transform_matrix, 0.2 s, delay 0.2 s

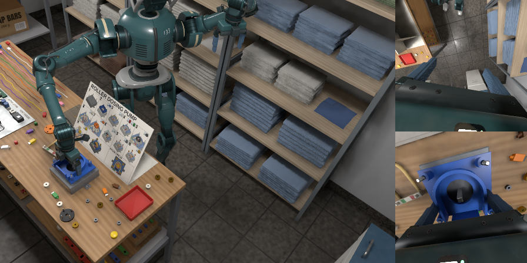R 484 -480 945, 1 -1 -100, 89 45 0, 103. L 398 232 1390, 0 0 -100, 0 100 0, 110. Base. Camera 1496 -473 2206, -60 35 -72, 38 92 12
right matrix: -0.446 0.895 0.007 0.484 0.895 0.446 -0.006 -0.480 -0.008 0.004 -1.000 0.945; gripper: 0.103
left matrix: -1.000 -0.001 -0.002 0.398 -0.001 1.000 -0.001 0.232 0.002 -0.001 -1.000 1.390; gripper: 0.110
base: 0.000 0.000 0.000

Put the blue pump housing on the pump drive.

right matrix: -0.448 0.894 0.006 0.484 0.894 0.448 -0.005 -0.480 -0.008 0.003 -1.000 0.935; gripper: 0.094
left matrix: -1.000 -0.001 -0.002 0.397 -0.001 1.000 -0.001 0.232 0.002 -0.001 -1.000 1.390
